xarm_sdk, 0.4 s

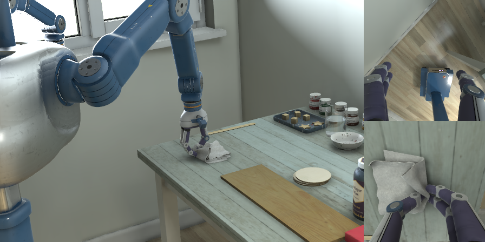R 527 -318 22, 1 0 -100, -71 71 -1, 0, tips 0 -4 145, 12 10 144, -12 8 147. L 659 226 186, 0 0 -100, 0 -100 0, 126, tips 0 75 145, 12 -74 147, -12 -74 147. Camera -1117 -874 759, 88 32 -34, 31 -95 -8
right.set_servo_cartesian([526.6, -318.4, 21.9, -179.6, 0.1, -135.1])
right.set_gripper_position(0)
right.move_thumb(0.0, -4.0, 144.7)
right.move_index(11.5, 10.5, 143.9)
right.move_middle(-11.5, 8.3, 147.3)
left.set_servo_cartesian([659.0, 225.6, 186.5, -179.9, 0.1, 0.1])
left.set_gripper_position(850)
left.move_thumb(0.0, 75.2, 145.4)
left.move_index(11.5, -74.1, 146.5)
left.move_middle(-11.5, -74.1, 146.5)

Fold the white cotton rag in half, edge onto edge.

right.set_servo_cartesian([525.1, -317.0, 26.7, -178.2, 0.1, -134.9])
right.move_thumb(0.0, 15.7, 132.9)
right.move_index(11.5, 2.6, 140.5)
right.move_middle(-11.5, -12.2, 137.5)
left.set_servo_cartesian([659.2, 225.3, 186.5, -179.9, 0.0, 0.1])
